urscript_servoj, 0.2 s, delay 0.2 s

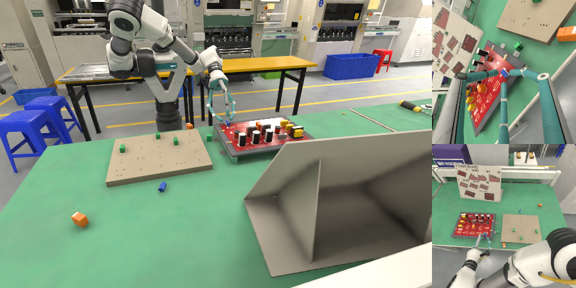R joints 148 -7 -107 128 71 -89 -40, 566 175 44, 79 -4 -61, -61 4 -79, 30, tips 0 -22 199, 18 11 200, -18 10 200. Torso joints 111. Base. Camera 1291 -99 398, -81 26 -53, 30 95 0
servoj([2.5845, -0.1274, -1.8656, 2.2298, 1.2375, -1.5610, -0.7043])
rq_move(211)
set_thumb([0.000, -0.022, 0.199])
set_index([0.018, 0.011, 0.200])
set_middle([-0.018, 0.010, 0.200])
set_torso([0.111])
set_base([0.000, 0.000, 0.0000])

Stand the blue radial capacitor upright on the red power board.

servoj([2.5621, -0.1191, -1.9078, 2.2183, 1.1871, -1.5365, -0.7159])
rq_move(228)
set_thumb([0.000, -0.019, 0.199])
set_index([0.015, 0.009, 0.199])
set_middle([-0.015, 0.009, 0.199])
